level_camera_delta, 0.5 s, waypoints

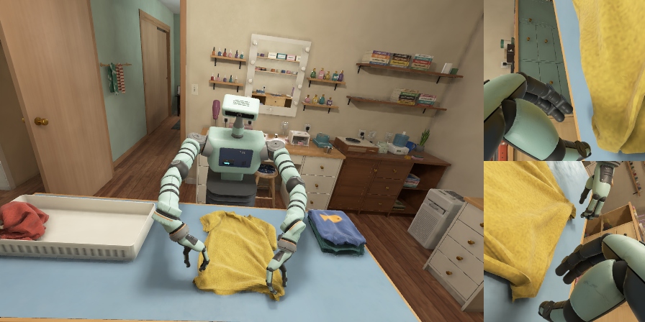R -86 631 521, 2 97 -24, 99 -5 -12, 32, tips 13 17 104, 18 62 105, 4 62 106. L 200 663 492, 25 84 -48, 84 6 54, 36, tips 12 -15 105, 18 -64 106, 3 -64 106. Base. Camera 1514, 5 41 91, 99 -11 0

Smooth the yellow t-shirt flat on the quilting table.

R500500500500500500499t500500501i500500500 L497506497500500500492t500496500i500504500m500504500
